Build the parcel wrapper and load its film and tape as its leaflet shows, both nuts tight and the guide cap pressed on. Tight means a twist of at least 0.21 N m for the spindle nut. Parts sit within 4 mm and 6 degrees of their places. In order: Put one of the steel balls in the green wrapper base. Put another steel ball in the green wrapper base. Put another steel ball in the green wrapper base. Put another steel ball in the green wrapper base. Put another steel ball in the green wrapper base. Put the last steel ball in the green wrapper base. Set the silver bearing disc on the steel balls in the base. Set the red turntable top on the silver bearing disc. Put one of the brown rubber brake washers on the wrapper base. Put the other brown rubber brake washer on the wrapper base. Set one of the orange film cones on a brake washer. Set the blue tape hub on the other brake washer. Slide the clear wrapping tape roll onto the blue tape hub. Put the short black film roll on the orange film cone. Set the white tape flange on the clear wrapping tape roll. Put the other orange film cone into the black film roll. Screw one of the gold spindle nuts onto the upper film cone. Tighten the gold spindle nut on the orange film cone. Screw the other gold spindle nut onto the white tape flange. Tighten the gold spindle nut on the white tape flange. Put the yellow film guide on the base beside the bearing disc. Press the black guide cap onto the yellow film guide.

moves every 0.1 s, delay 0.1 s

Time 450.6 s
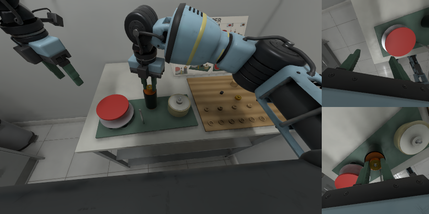C554 R492580329500600500595500468027e564537304 L428560319500600500592500460076e379525263 E495554

R500500500500499500500
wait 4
R500500500500500500500
R500500500500501500500
R500500501500502500500
R500500501500503500500
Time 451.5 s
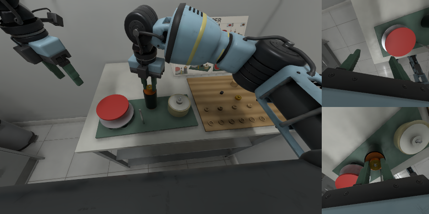C554 R492580329500600500595500468027e564537304 L428560319500600500592500460076e379525263 E495554

R500500501500504500500
R500500500500504500500
R500500500500504500500
R500500500500504500500
